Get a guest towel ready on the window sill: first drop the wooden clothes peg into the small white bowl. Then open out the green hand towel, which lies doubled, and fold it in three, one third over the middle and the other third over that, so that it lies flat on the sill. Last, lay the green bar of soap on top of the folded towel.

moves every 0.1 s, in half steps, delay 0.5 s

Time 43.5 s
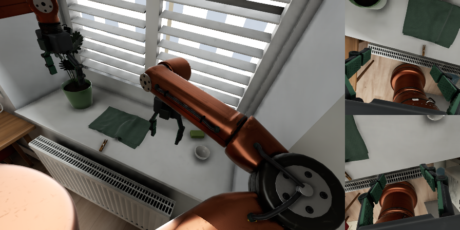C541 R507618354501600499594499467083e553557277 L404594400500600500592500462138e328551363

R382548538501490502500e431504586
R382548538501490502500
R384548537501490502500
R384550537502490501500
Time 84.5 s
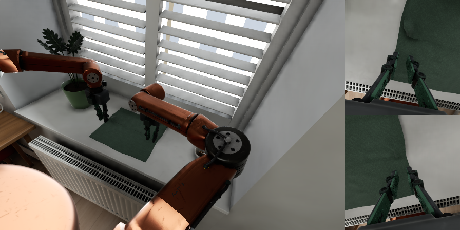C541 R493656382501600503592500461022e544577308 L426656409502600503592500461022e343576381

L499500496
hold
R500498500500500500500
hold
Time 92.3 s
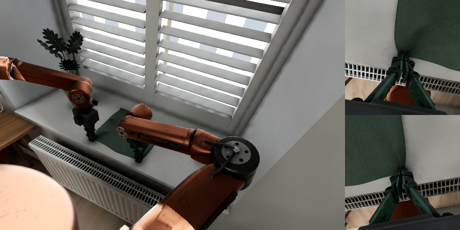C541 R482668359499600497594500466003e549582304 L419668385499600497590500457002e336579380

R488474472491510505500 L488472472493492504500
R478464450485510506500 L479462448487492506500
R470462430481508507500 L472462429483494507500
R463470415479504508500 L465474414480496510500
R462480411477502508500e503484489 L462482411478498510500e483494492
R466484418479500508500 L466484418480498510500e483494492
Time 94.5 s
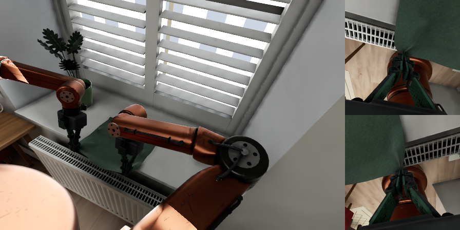C541 R472659338490597477592500461003e550577301 L410659363490597478592500461002e331577377

R540470605494500502500 L551470608494500502500e579504521
R543492606494500502500 L550492611e581516523
R542512603 L546514610e581520521
R540534597496500501500 L542536603
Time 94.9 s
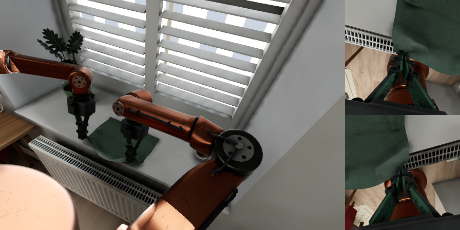C541 R476650351489596475592500461003e547575304 L417649375490596475592500461002e337575379

R538546589 L537550595
R537558579501500502500 L535560586
R535562571504500501500 L529566579504500499500
R534560561e473536529 L525564572
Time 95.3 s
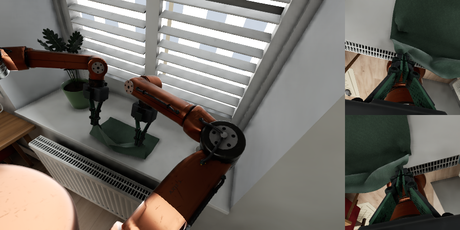C541 R482646368488595471592500461003e540576311 L426644393489595471592499461002e349575382

R532558555506498498500 L519562565
R528552548506500498500 L514558558
R524546541506500500500 L512550549
R518530526 L507534531
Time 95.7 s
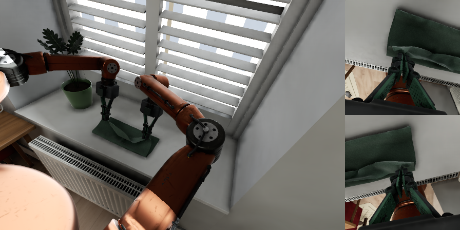C541 R488653383486594469592501461003e533583320 L432652409489595471592499461002e362581385

R510514512504500499500 L504518515
L502506506
R500500500
R500500500502500499500
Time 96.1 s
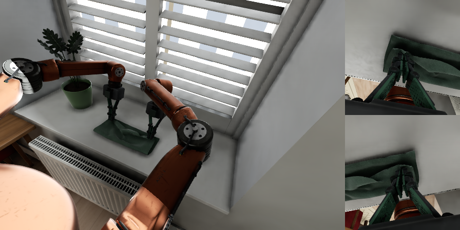C541 R494662392486595471592502461003e528589325 L435662420489595471592499461002e372588387

hold
hold
hold
R506498498500500500511 L494496502499500498512
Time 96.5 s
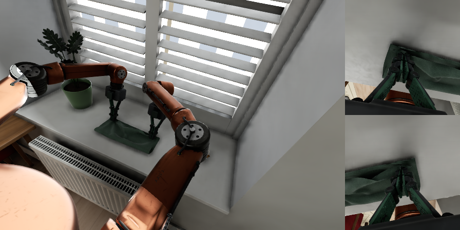C541 R495665394486595473592502461003e527592326 L436665423489595472592499461002e376592387

R513496494500500500523 L487496506499500498524
R517494493 L483494507
R517494493500500500522 L483494507500500500522
R515494494 L487494506
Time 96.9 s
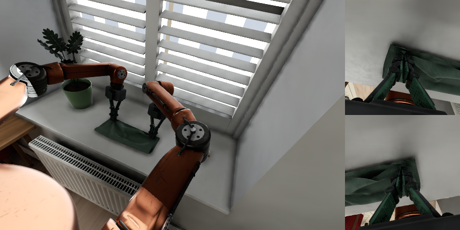C541 R495665394486595474592503461003e528592326 L436665423489596472592499461002e376592387

R509494495 L490496503
R505496496 L494496502
hold
hold
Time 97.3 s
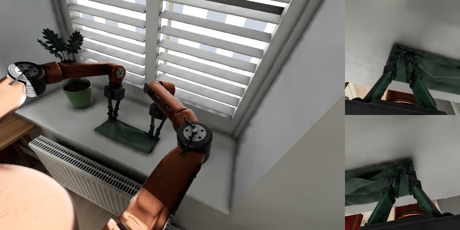C541 R497665394486595474592503461020e529591325 L434665424490596472592498461019e374592387

hold
R506500513503500495500 L506500515504500501500
R510500528504500493500 L512502528508500500500
R516500541508500492500 L518502541510500499500
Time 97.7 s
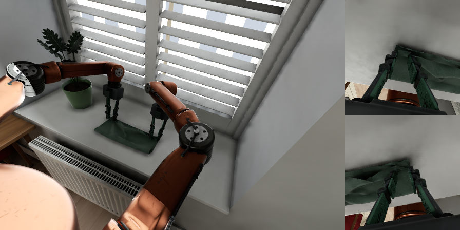C541 R499664393486595474592503461030e530591324 L433664424490596472592499461029e373591387

R519498546511500495500 L519498545512500497500
R519486545513500496500 L519486545511500495500
R518472541514500498500e488484508 L518472541513500494500
R513456530512500497500 L513456530511500495500
R509450518510500497500 L507450517509500495500
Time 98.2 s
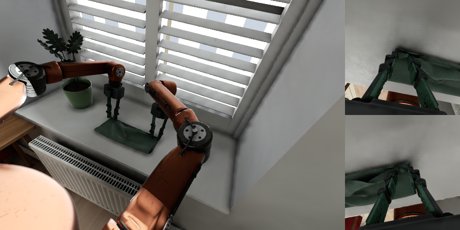C541 R500664396488596475592501461030e529591325 L434664427490596475592500461029e375591387

R504460507 L504460507
L501478502504500499500
hold
hold
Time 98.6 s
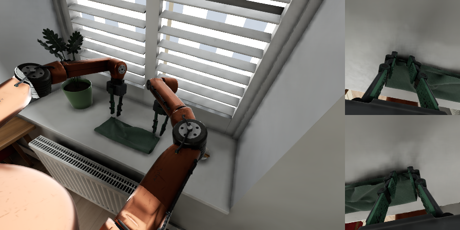C541 R503662403490598481592502461030e525591327 L437662434492598480592500461029e380592386

hold
hold
hold
R515482502503514497540 L506496476498500501503
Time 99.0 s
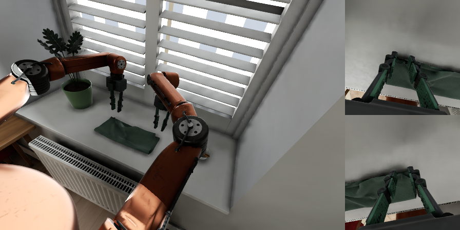C541 R504656405491598484592502461030e525587327 L438656436494598484592499461029e379589386

R537464504506528492540 L510494447496500501500e475478499
R568448506511546487540 L518492410494500502500
R593446507512560482539 L523490383493500504500
R617458508513570480500e534466465 L525494368493500504500
R629474509513574480500e532476466 L525496362493500504500
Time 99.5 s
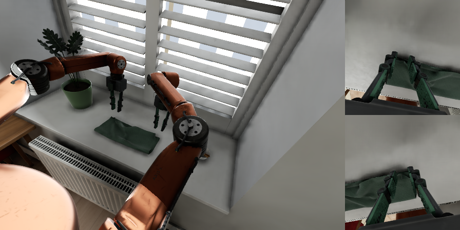C541 R504656405491598484592502461030e525587327 L438656436494598484592499461029e379588386

R640490508515576479500e532486472 L523504362492500502500
R642500510515576479500e525496478 L521514369
R642512510514574477500 L523534406
R634520510514570477500 L526548451
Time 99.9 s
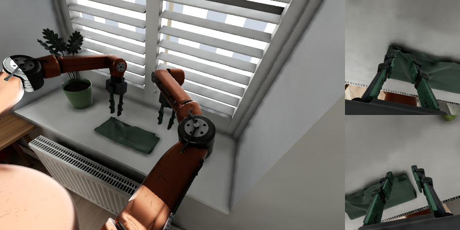C541 R513649406495599490582499442053e529583323 L440655424493598482592500461032e374584386

R615522509513560480500 L527550501
R589522506510546485500 L528542534
R553514504506528490500 L528524554
R525506501 L528510563
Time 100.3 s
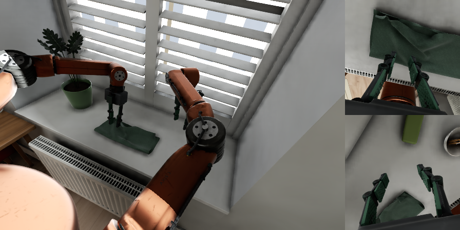C541 R535647407504600498550496413075e534580319 L444656402491597479592500461032e369581385

L527504565
R502500499501502498500 L527500567
L527496565
L529494567504500499500
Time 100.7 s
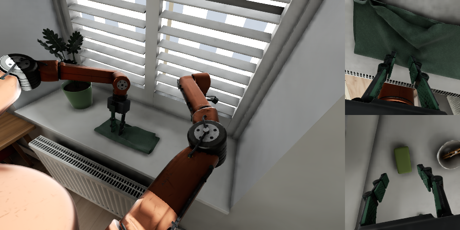C541 R555650409515599501515499401075e535583318 L448664398491597478592500461032e373585386

L527494565507500496500
L527494565512500492500
L519482561516500489500
L514466556518500489500
